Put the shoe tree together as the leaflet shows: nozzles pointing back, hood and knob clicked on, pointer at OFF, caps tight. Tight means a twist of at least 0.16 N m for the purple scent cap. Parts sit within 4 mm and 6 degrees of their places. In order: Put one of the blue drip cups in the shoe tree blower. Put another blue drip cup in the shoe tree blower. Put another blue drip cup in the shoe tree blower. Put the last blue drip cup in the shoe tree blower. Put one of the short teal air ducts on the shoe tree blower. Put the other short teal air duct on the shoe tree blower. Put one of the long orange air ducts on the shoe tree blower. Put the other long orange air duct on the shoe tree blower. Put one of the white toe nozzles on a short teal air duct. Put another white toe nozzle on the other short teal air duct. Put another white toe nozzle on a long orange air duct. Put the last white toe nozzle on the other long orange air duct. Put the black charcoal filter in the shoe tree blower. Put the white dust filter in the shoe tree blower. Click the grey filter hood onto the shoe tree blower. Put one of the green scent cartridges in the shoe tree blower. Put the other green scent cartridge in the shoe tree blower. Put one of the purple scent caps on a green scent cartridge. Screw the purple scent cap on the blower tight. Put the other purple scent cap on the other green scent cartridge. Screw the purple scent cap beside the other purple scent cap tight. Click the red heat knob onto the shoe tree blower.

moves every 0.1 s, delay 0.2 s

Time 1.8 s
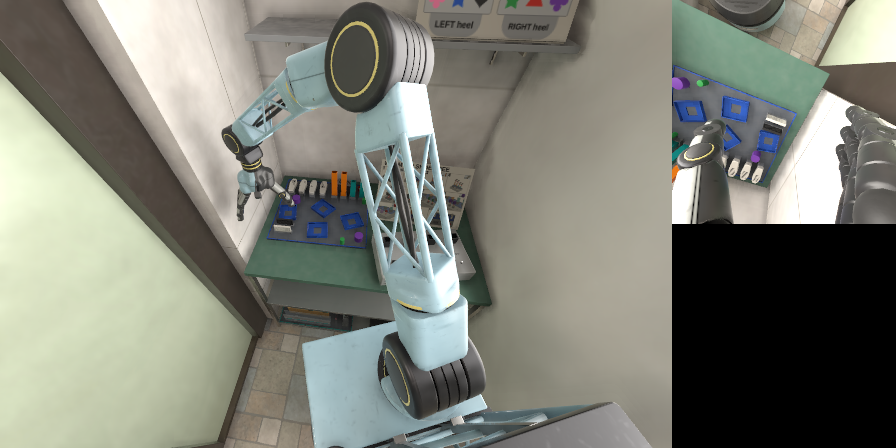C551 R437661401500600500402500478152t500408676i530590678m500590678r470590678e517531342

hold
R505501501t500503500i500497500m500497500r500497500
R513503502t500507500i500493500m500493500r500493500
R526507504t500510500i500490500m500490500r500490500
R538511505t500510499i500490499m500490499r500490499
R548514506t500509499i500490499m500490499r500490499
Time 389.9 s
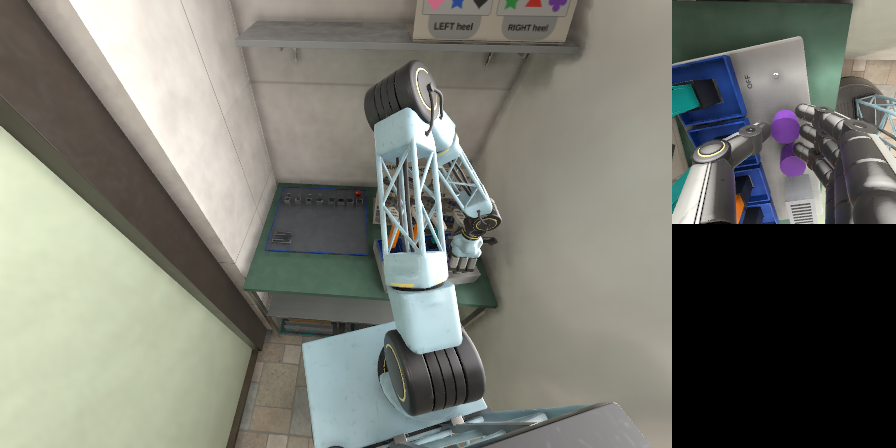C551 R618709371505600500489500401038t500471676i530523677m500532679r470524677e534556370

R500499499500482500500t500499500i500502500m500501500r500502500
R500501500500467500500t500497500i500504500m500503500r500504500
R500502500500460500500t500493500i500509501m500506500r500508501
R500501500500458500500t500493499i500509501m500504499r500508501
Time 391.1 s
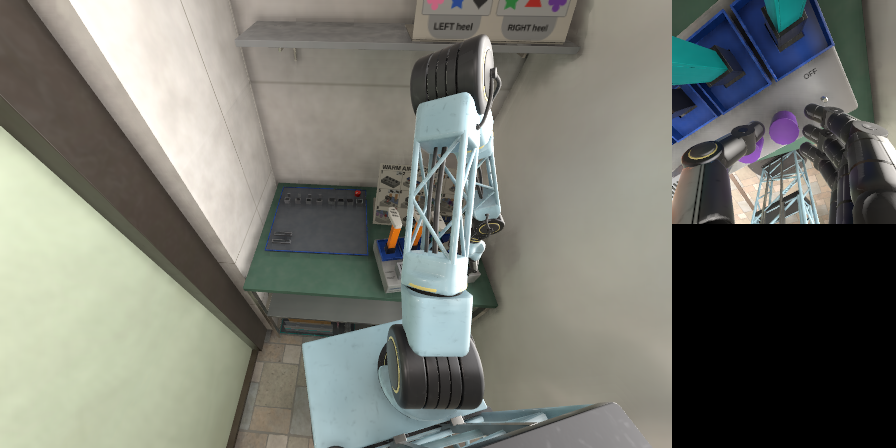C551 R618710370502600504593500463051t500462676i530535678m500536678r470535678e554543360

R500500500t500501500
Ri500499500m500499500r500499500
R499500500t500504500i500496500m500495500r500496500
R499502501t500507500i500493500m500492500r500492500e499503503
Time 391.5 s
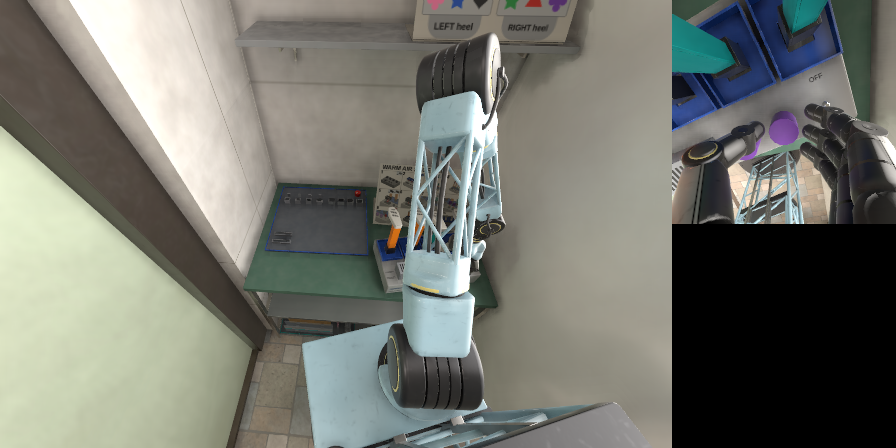C551 R618710370502600504594500465050t500462676i530535678m500535678r470535678e554543360

R499502501t500510500i500490500m500490500r500490500e499503503
R498502501t500511500i500495500m500499500r500490500e499502502
R498501501500503500500t500502499i500501500m500498499r500501500e498502501
R499501500500508500500t500509496i500498498m500492497r500499498e496503502
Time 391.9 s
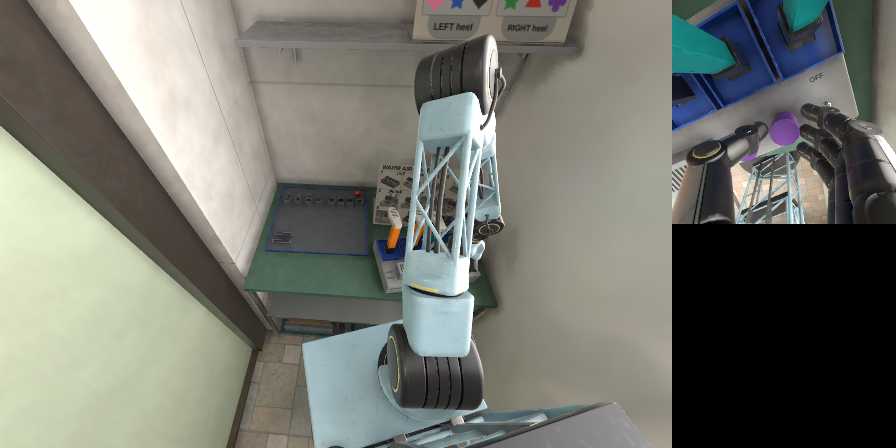C551 R618710370502600504594500465038t500469676i530527678m500530679r470527678e554544360

R500501501500517500500t500516493i500493497m500485496r500496497
R500500501500527500500t500517493m500485496r500493497
R500500501500534500500t500518494i500492499m500482496r500492499
R501500501501535500500m500481495r500494499e482511511
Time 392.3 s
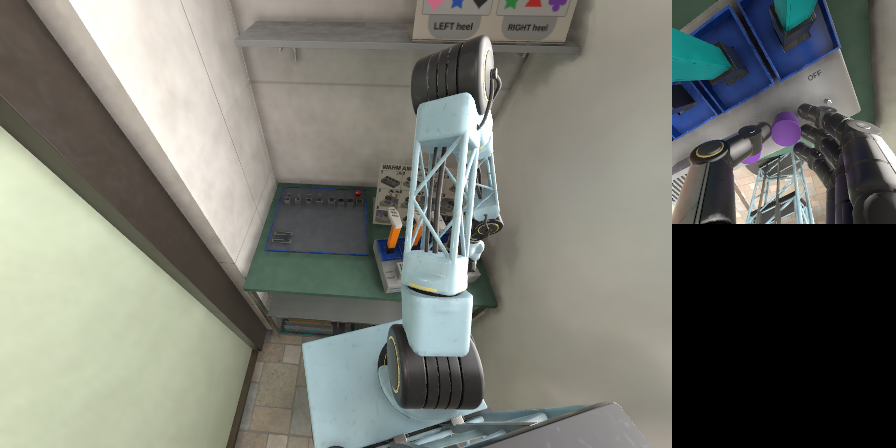C551 R617711371502600504587500450036t500473674i530523676m500532678r470523676e550546362

R501500500501531500500i500496500m500480495
R500499500500526500500t500517494i500497499m500478494r500497499
R500499500500522500500r500498500
R500500500500521500500t500518494
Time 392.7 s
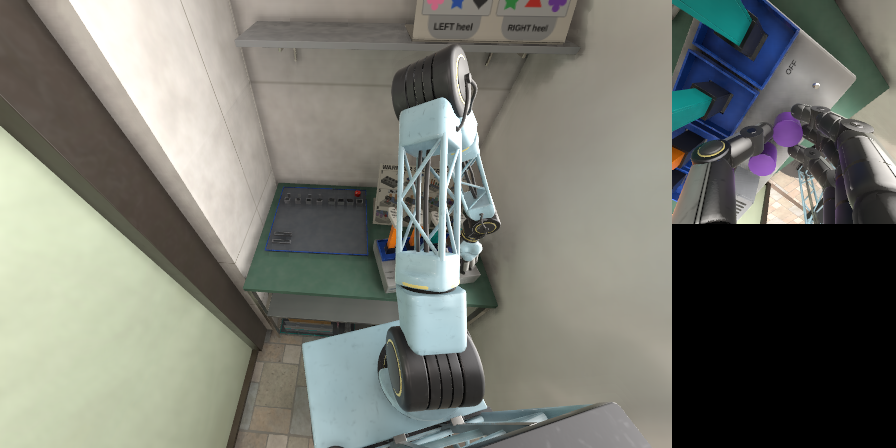C551 R617711371504600503556500417035t500474674i530516675m500533678r470516675e544550366

R500499500500521500500
R500499500500522500500
R500499499500522500500m500476494r500498500
R500500499500522500500e489510506
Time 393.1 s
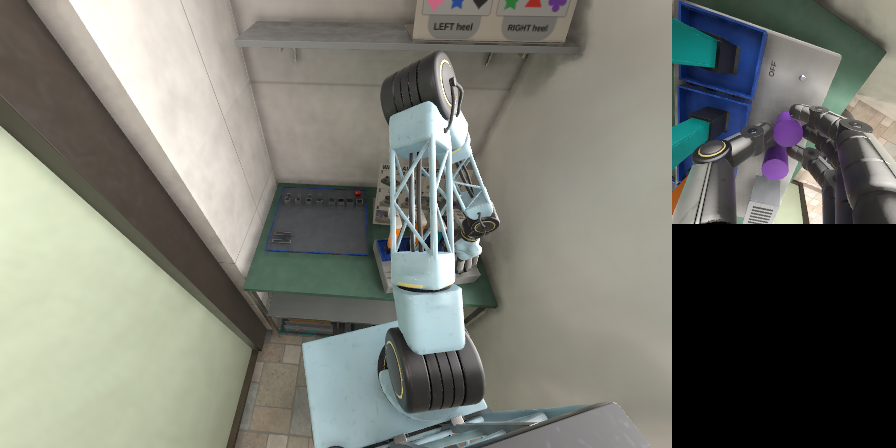C551 R617711371505600502528500404035t500475674i530515674m500533679r470515675e540553368

R501500499500521500500t500516495i500499501m500477494r500499500
R501500499500521500500i500500501m500477494
R500500500500515500500t500515495
Rt500514495i500501500m500478494r500501500
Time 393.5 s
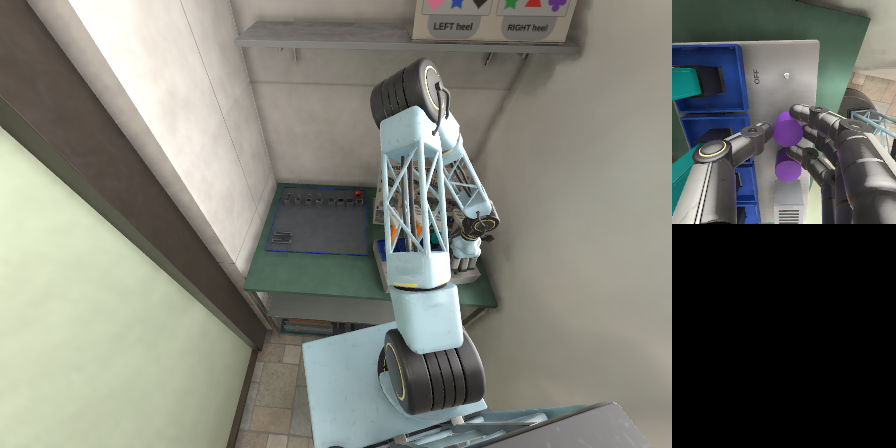C551 R618711371505600500502500400035t500475675i530515674m500533679r470514675e537555370

Rm500480495
Rt500513496i500501500m500479495
Rt500512496
R499500499500501500500
R500500499500504500500r500501501
R500500499500506500500
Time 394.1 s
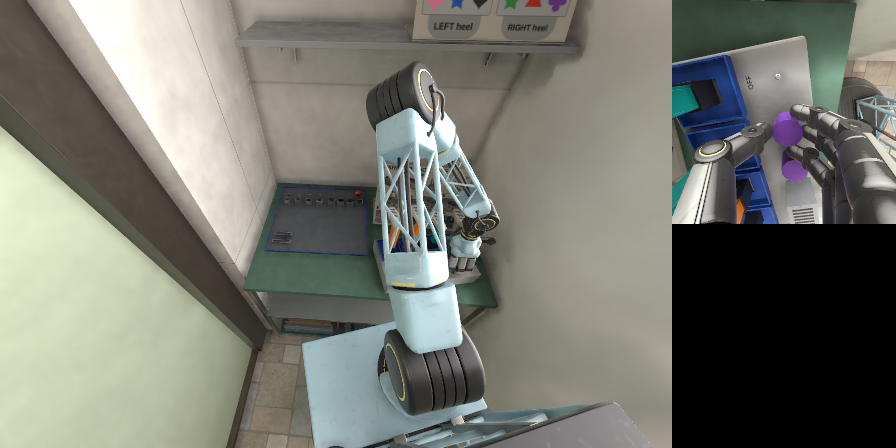C551 R618711371505600500489500401035t500474675i530516675m500533679r470515675e536557371

R499500500500507500500
R499500500500506500500i500501501m500480495
hold
Rt500511497
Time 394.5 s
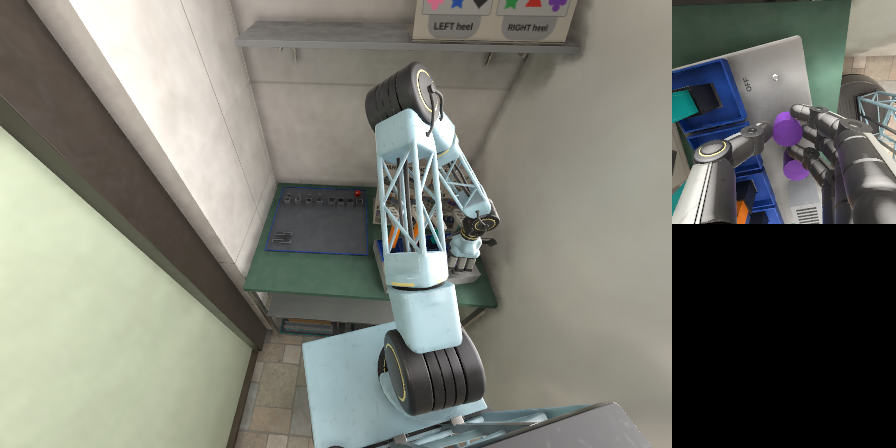C551 R618711371505600499482500402035t500474675i530516675m500533679r470517676e535558371

Rr500501500
hold
Rt500510497m500483496
Rt500504499m500493499
Rt500500499m500501500r500499500
R499500500t500499500i500501500r500501500
Ri500502500
Rt500499500m500500499r500502500
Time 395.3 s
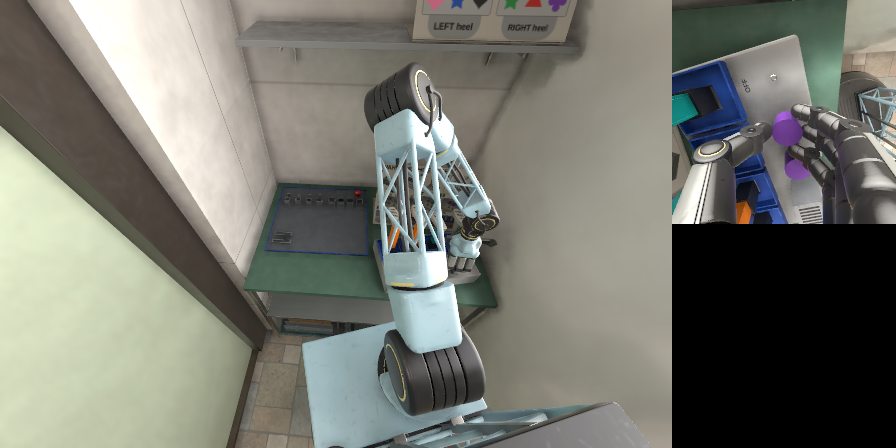C551 R618710371505600499481500402038t500473675i530517676m500534680r470517676e535558371

Rt500498500i500503500m500502500r500503500
Rt500493500i500508501m500505500r500508501
Rt500489500i500515501m500507499r500515501
Rt500491500i500514501m500505499r500515501
Rt500495500i500510501m500501499r500510501
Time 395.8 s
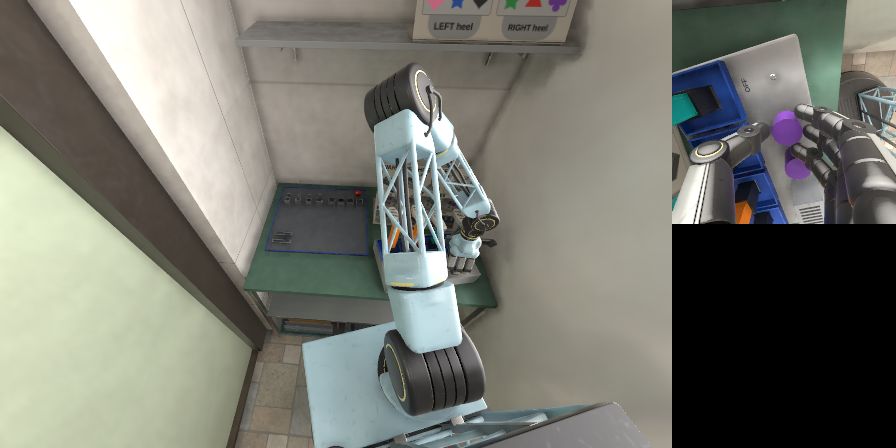C551 R618711371505600499480500402049t500466676i530526677m500539679r470526677e535558371

Ri500505501m500498500r500505501
Rm500497500
hold
Ri500501500m500497500r500501500
hold
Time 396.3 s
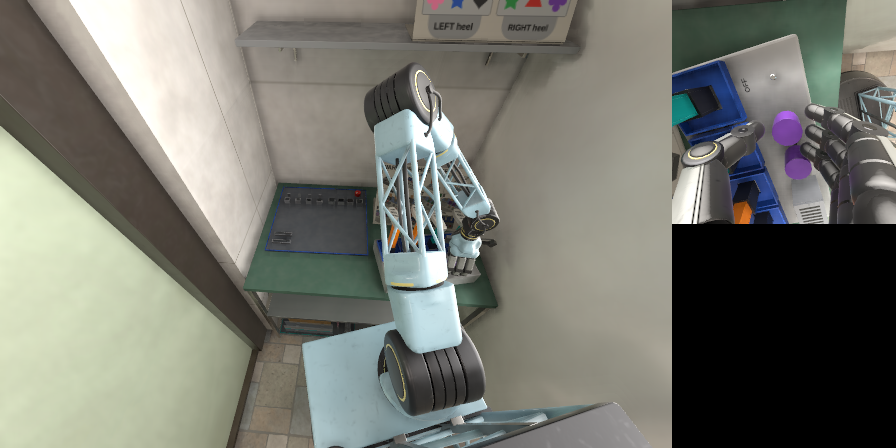C551 R618711371505600499480500402053t500462676i530536678m500538678r470536678e535558371

hold
R500495500
R499490499
R499487500
R500490500e494496497
R501494501e496500499
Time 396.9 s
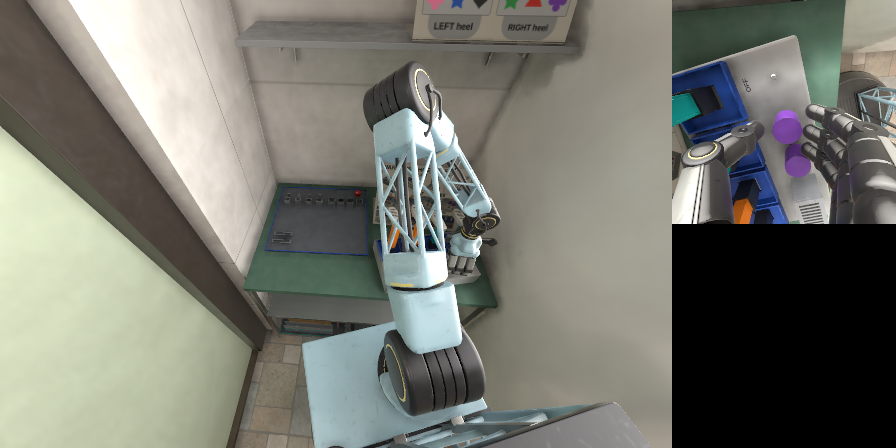C551 R618708371505600499480500402052t500462676i530536678m500536678r470536678e533555370

hold
hold
R500500499
hold
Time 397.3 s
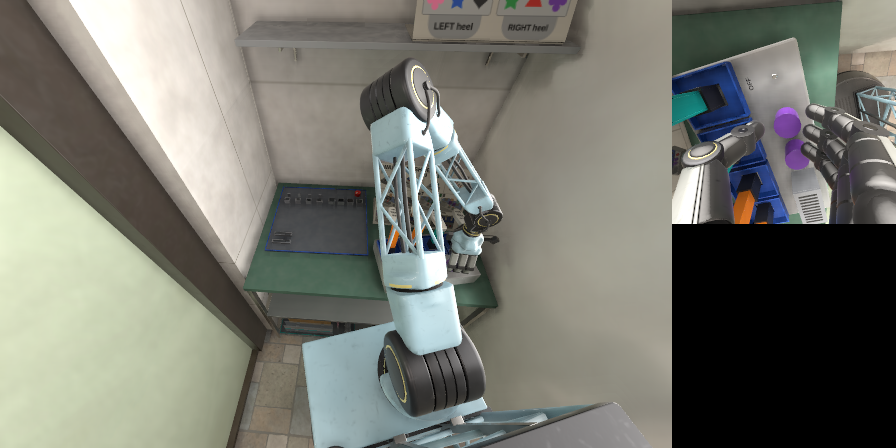C551 R618706371505600499480500402052t500462676i530536678m500536678r470536678e532555369

R500494500t500503500i500497500m500497500r500497500
R500483501i500498500r500498500
R501467501t500501500m500498500r500499500
R500451500t500502500i500499500m500498500r500499500
R501441499500499500500t500507499i500496499m500496499r500496499e479471472
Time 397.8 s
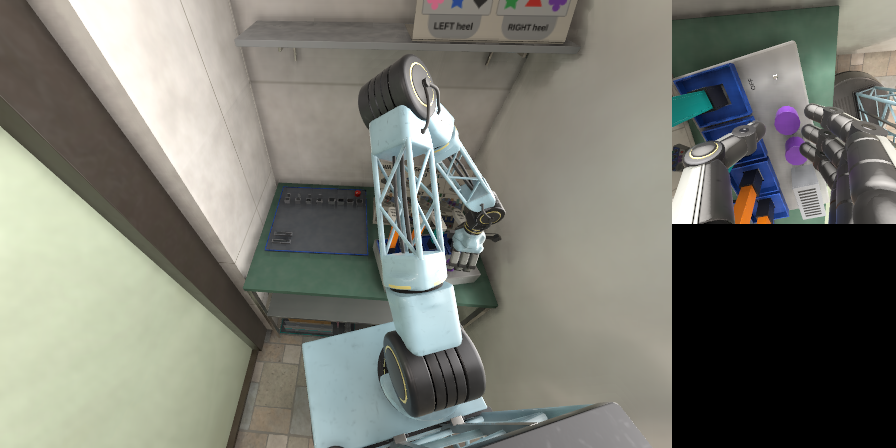C551 R618699371505600499480500402047t500464676i530535678m500534678r470535678e530551366

R500437500500497500500t500501500i500499500m500499500r500499500e478472469
R497437504499491501500m500501500e479471466
R491438511499483501500e481469462
R485446519499474501500e484471462
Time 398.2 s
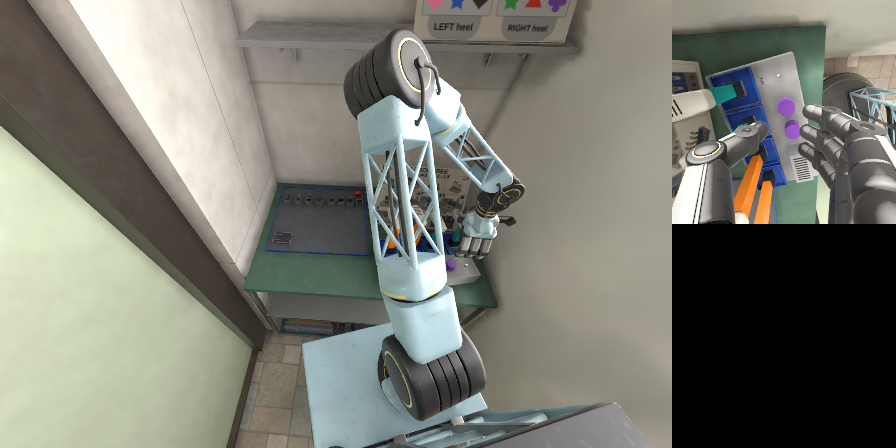C551 R618675372505600500485501401043t500466675i530533678m500532678r470533678e522539353

R479460526499468500500
R476476531499466500500
R473489534499465501500
R472497535499465501500
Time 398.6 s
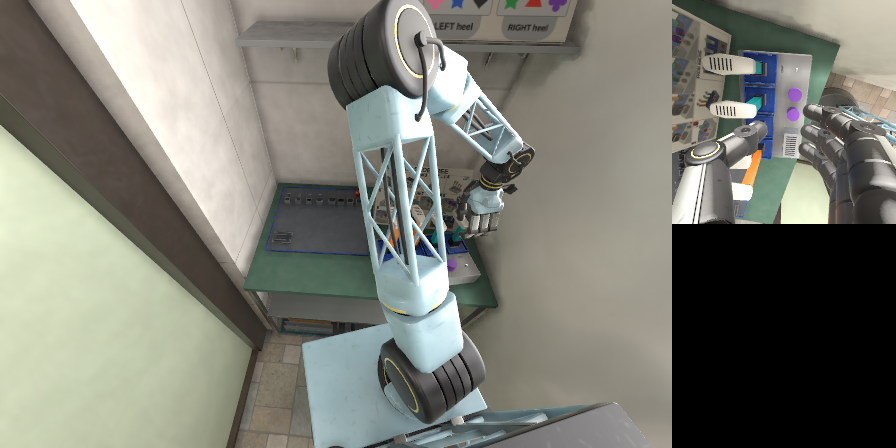C551 R610658381505600501526500403045t500465676i530533678m500533678r470533678e517529339

R471501535500465501500
R471502534500466500500
R472503533500466500500
R472504534500466501500
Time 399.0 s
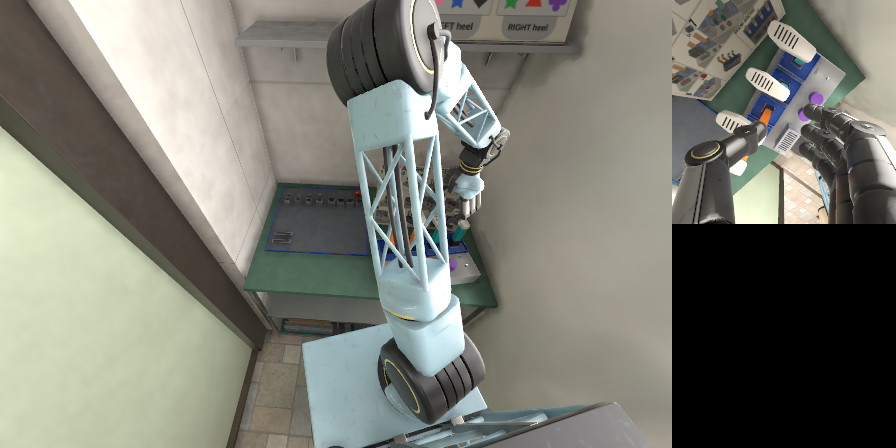C551 R600657393503600502564499423045t500465676i530533678m500533678r470533678e517527336

R472504533500466501500e504500503
R473503532501466501500e502501504
R473505532501465500500e503503506
R473506533500465500500
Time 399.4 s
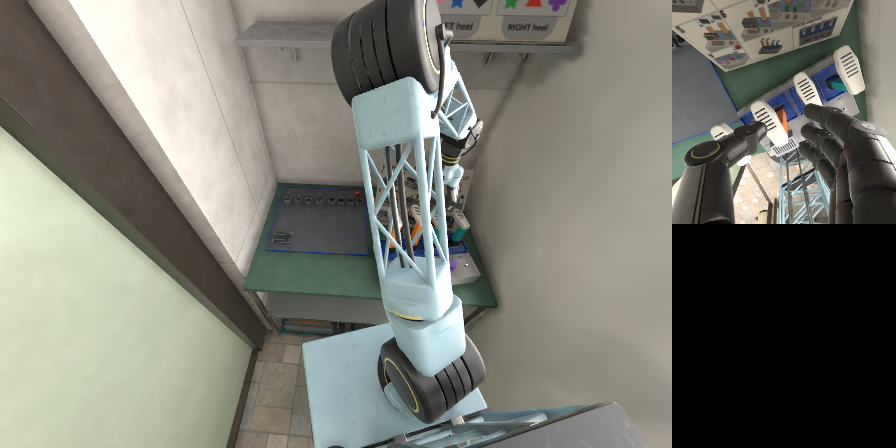C551 R589659407502600502592499461045t500465676i530533678m500533678r470533678e518527337

R474506535500466500500
R472505536500466500500
R471506535500466500500
R470506534500466500500
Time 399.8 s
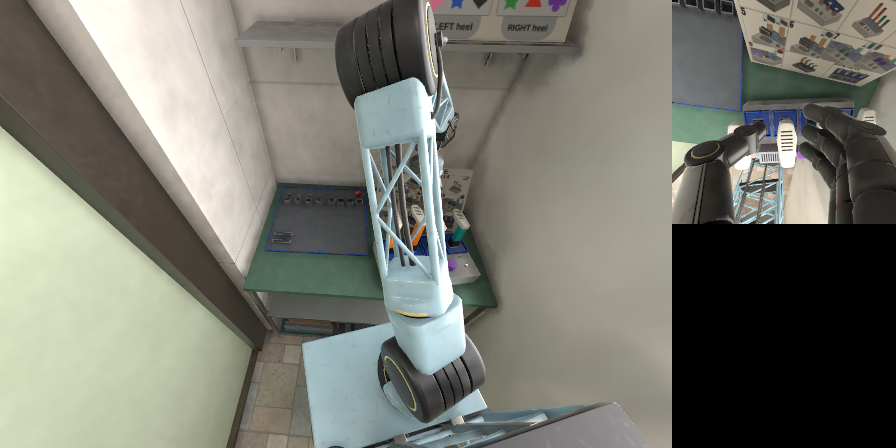C551 R577661422501600502599498515045t500465676i530533678m500533678r470533678e520529341

R472505534501466501500
R472504534501466501500
R472504535501466500500
R470505535500466500500
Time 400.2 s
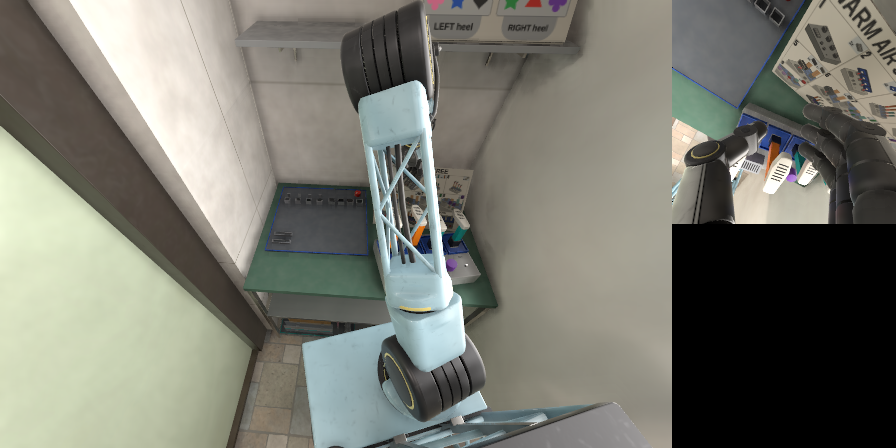C551 R565663436500600502580499560045t500465676i530533678m500533678r470533678e522533347

R471506534500466500500e501515517
R473505532501466500500e501515516
R473505531501466500500
R473505532501466500500
